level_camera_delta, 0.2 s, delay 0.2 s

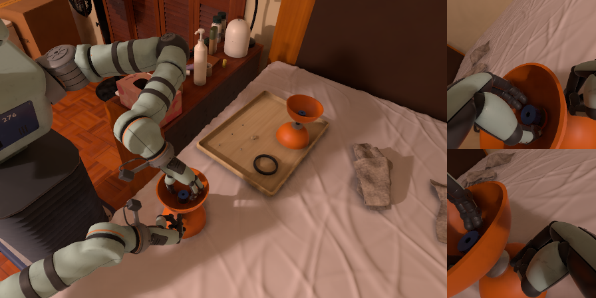R -61 632 328, 21 46 87, 86 33 -38, 0, tips 18 37 67, 15 39 104, 5 37 62. L -51 567 360, 0 100 0, -98 0 19, 37, tips 13 -15 104, 18 -64 105, 3 -64 105. Base. Camera 687, 7 74 67, 100 -9 0

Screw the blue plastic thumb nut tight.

R500508500500500500500t500500501i500501501m500500500 L500505500500500500498t500499500i500501500m500502500 B500500500
